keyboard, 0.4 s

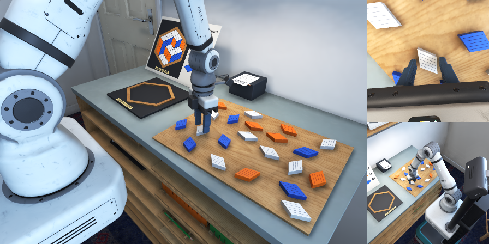R 54 432 644, 0 100 0, 42 0 -91, 44. Base. Camera 466, -1 54 84, 100 2 0

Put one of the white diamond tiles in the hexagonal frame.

> f4
